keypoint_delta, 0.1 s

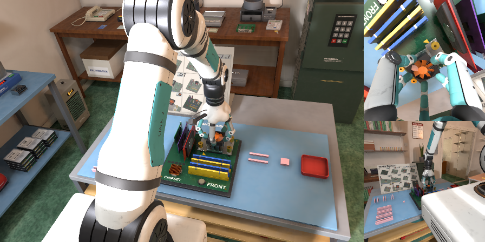R 55 696 717, 1 100 -1, 29 1 96, 58, tips 0 -40 146, 34 -12 146, 21 29 146, -21 29 146, -34 -12 147. Base. Camera 792, -7 65 75, 100 10 0

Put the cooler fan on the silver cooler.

R500502500504501514495501485t500514495i483504493m493484493r504486495l519505492 B500500500
